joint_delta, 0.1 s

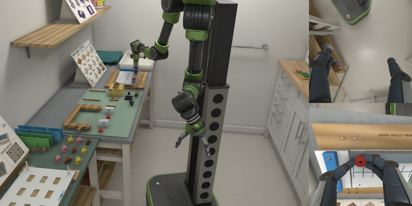R joints 70 17 72 -19 -56 -147, 241 -745 84, 1 3 -100, 13 99 4, 19, tips 0 -20 145, 12 16 146, -12 17 146. L joints 65 -18 125 -38 -98 -113, 137 486 168, 0 -6 -100, -78 62 -4, 126, tips 0 75 145, 12 -74 147, -12 -74 147. Torso joints 816. Base. Camera 522 1501 949, -17 -87 -46, -98 18 3

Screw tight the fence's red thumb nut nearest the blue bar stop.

R477528459370400770484t500511496i500494498m500491497 B500500500
